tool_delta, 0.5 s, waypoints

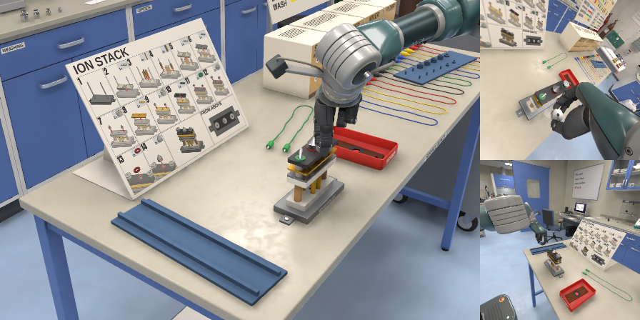R 148 452 841, 0 100 -1, 11 1 99, 18, tips 15 29 124, 24 61 126, 6 63 125, -9 40 58, -21 41 52. Base. Camera 636, 0 50 87, 100 0 0

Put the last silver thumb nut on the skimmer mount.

R530536498500500382484t502517495i498490497m500492497r499501499l500501499 B500500500
